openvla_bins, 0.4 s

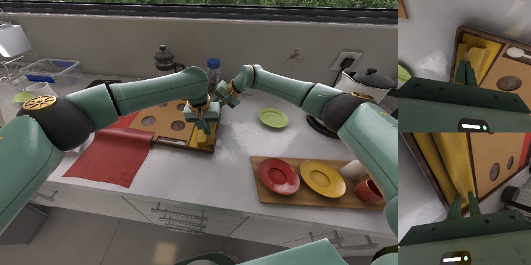R 63 -119 669, -56 38 73, -78 -53 -33, 18. L 31 -7 546, 22 60 77, -96 -1 29, 1. Base. Head -12 48. Camera 455, 0 -67 -74

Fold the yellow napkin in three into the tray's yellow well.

128 128 129 127 128 128 16 128 128 128 128 128 128 0 128 128 128 128 128
